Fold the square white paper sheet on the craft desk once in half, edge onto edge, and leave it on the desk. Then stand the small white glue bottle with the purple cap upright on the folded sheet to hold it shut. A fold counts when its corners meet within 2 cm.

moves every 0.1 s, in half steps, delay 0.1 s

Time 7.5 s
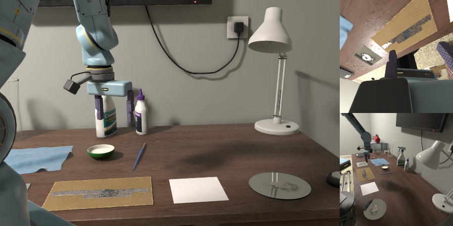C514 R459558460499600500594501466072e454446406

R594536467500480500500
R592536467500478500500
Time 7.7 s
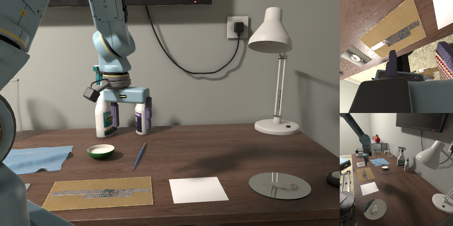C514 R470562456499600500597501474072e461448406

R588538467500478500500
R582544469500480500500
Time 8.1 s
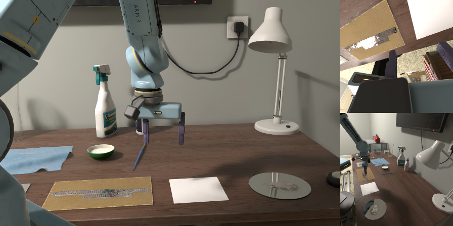C514 R491573448498600500600502491072e478455404

R569562473500480500500
R565558475502482499500
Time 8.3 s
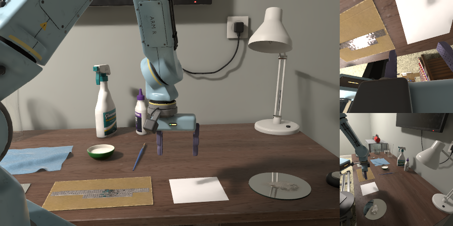C514 R498580446498600499600502499072e485460405

R553546481502486499500
R536532487500490500500
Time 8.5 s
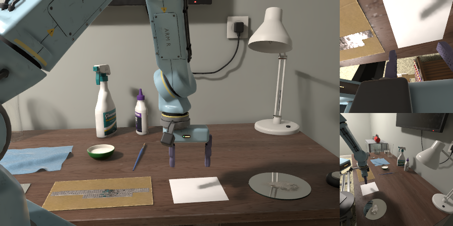C514 R503584444498600500600502504072e488463404

R519516493499494498500
R507506495
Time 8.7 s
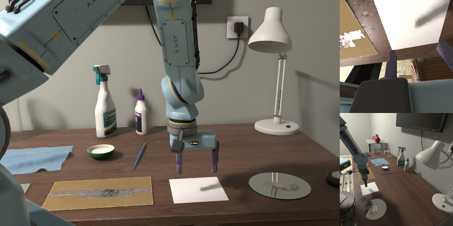C514 R507587442498600500600502508072e493466404

hold
hold
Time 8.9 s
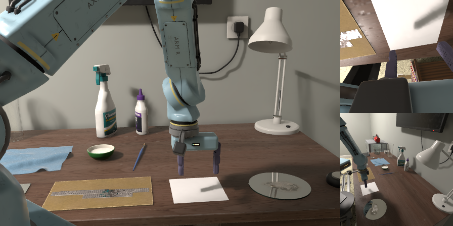C514 R507587442499600500600501508072e492466404

R499500503
R500506506
R500516513
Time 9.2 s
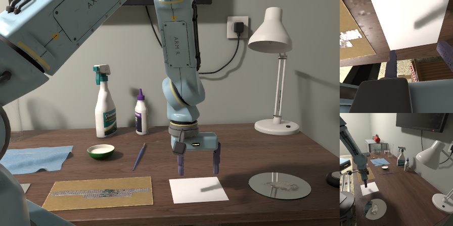C514 R507587442499600500600501508072e492466405

R500528523
R500536530
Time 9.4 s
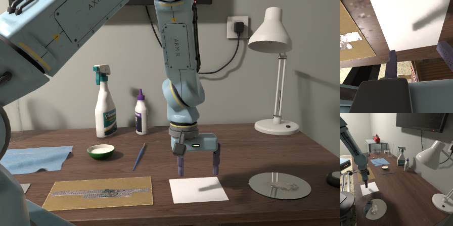C514 R507589444499600500600501508072e493468406

R501542527
R501542521
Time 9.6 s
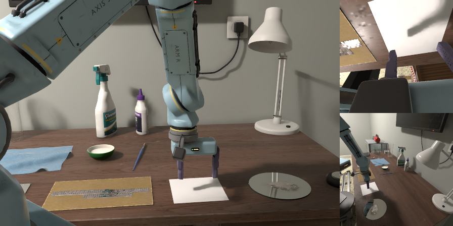C514 R507594448499600500600501508072e494473411

R500534513
R499526504
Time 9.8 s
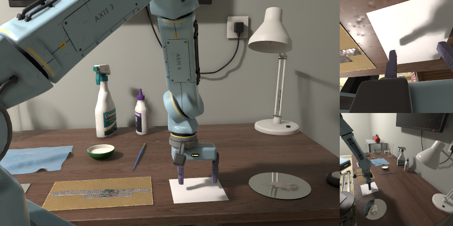C514 R507597449499600499600501508072e494475413

R500520500
R500514500
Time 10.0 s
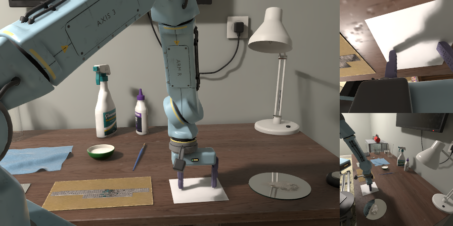C514 R507600450499600499600501508072e495478414

R498514501501500502500
R498516501
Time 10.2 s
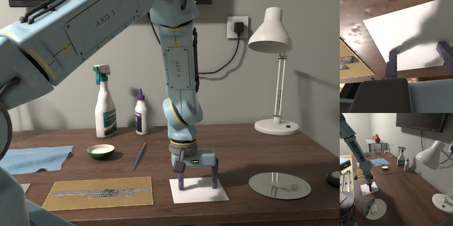C514 R507601450500600500600500507072e494478415

R497516499499500504500
hold
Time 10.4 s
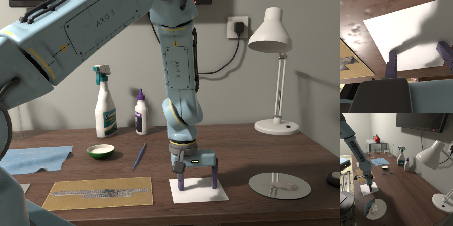C514 R507601450500600500600500507072e494478416

hold
R498514501499500503500
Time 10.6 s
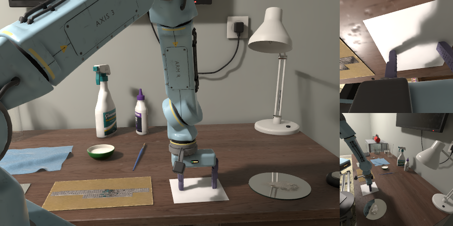C514 R507601450500600500600500507072e494478415

R500512500501500502491
R500512500501500502500
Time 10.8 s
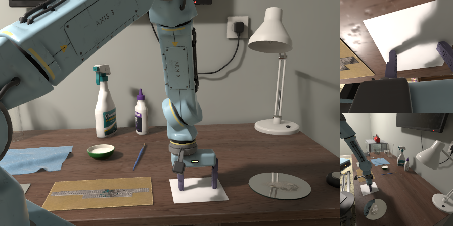C514 R507601450500600500600500507072e494478416

hold
hold
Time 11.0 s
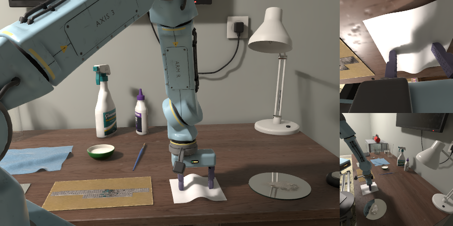C514 R507601450500600500600500507063e494478415

R498512501501500502491
hold
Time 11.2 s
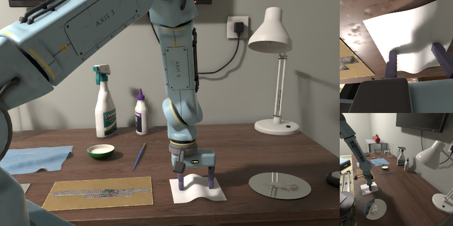C514 R507601450500600500600500507057e494478415

hold
hold
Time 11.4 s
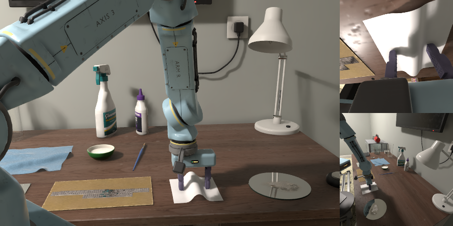C514 R507601450500600500600500507054e494478415

R500512500499500503491
hold
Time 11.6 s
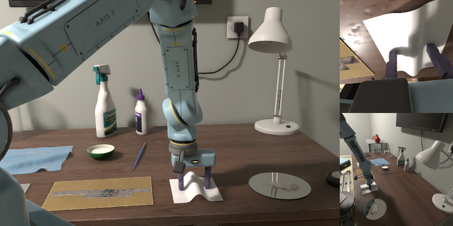C514 R507601450500600500600500507049e494478415

R497512499
hold
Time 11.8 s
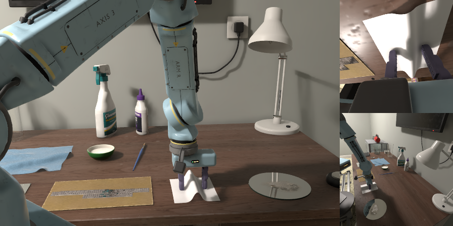C514 R507601450500600500600500507046e494478415

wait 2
R497506499501500502494
R497498499501500502488
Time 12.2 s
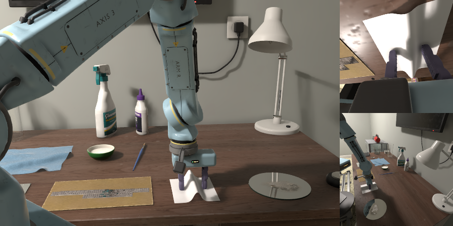C514 R507601450500600500600500507043e494478415

R497492499
R498488501498500501492
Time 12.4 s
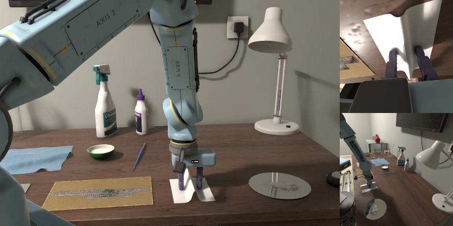C514 R507600450500600500600500507034e494477415

R500486500
R500486500500500500489
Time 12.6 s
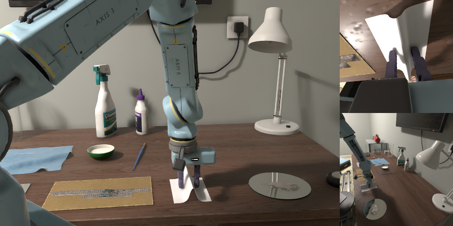C514 R507599450500600500600500507026e494477414

R499484498
R500484500500500500481
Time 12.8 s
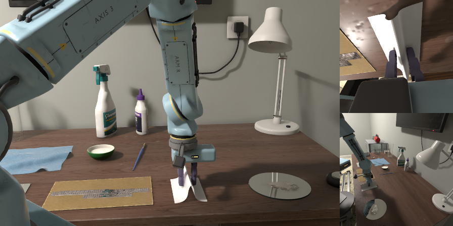C514 R507598450500600500600500507016e494475414

R500480500
R500478500
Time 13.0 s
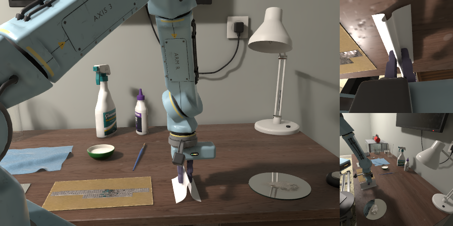C514 R507596450500600500600500507004e493474413

R500478500
R503480501
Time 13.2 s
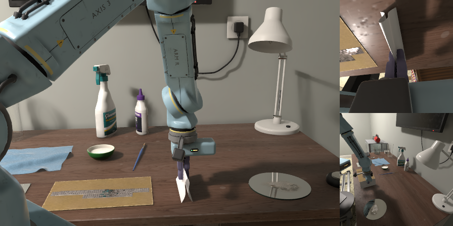C514 R507593450500600500600500507002e492472411

R502486499
R500496500
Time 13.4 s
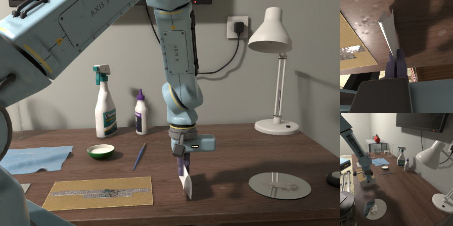C514 R507591450500600500600500507002e492471411

hold
hold
R502500499501500496500
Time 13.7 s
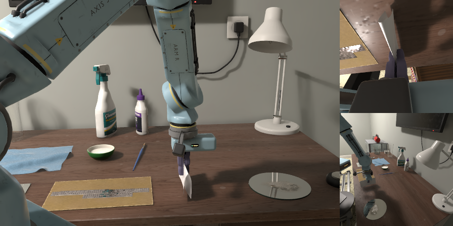C514 R507591450500600500600500507002e492470410

R503500501500500489500
R503500501502500480500
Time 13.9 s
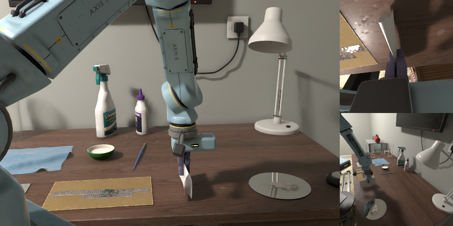C514 R507591450502600500600498507002e491470411

R506500500503498471500
R506498500502498470500e420488556
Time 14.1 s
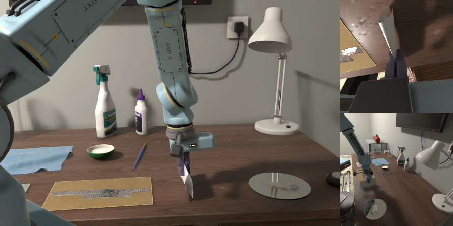C514 R508591450510599501599490507002e487469414

R506498500503500471500
R506498498503500471500
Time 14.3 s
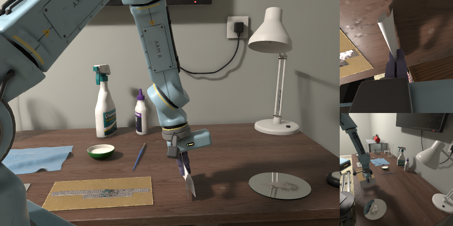C514 R509591450524597502597476508002e474467423

R504498501501500472500
R504498501501500472500
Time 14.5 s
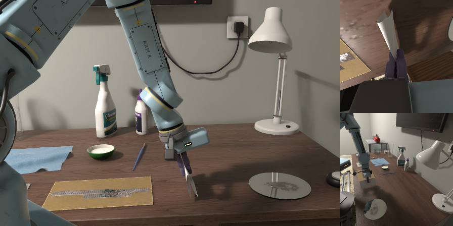C514 R509590450531595503595469507002e468468427

R506500500501500472500
R506500500502500470500
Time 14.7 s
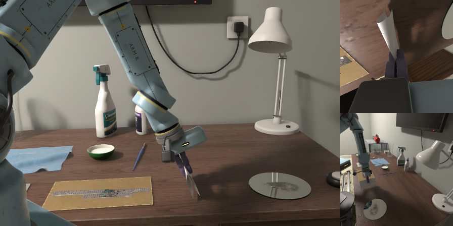C514 R510590450540592503591460507002e456471435

R508502499503500467500
R509504501502500465500
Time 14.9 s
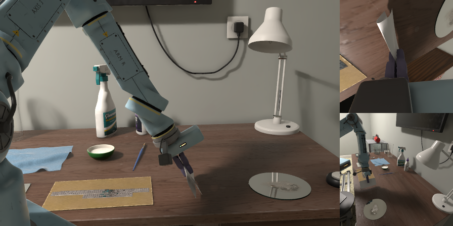C514 R510590450550587504586450507002e443477442

R509506501502500463500
R507506502503500461500
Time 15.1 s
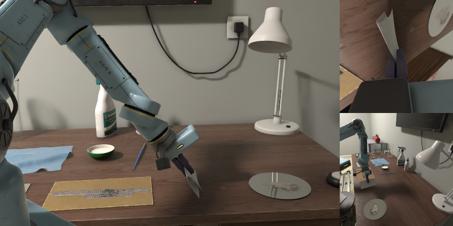C514 R512591450563578505577437506002e423493451

R505506502504500463500
R504510501503500467500
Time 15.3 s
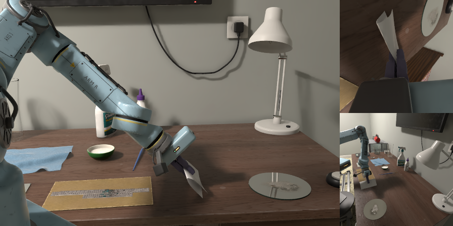C514 R512591450571570506570429505002e416501453

R499514498501500474500
R493518498501500485500
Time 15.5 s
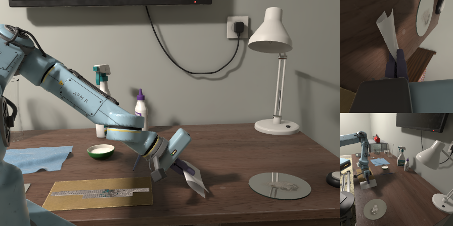C514 R512593450579560507560420505002e403519454

R489520498501500491500
R491518499
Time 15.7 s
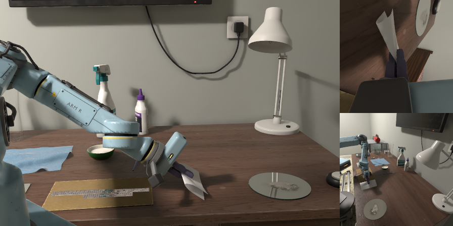C514 R511594450581558507558419504002e401522454

R493512498500500500518
R497506499
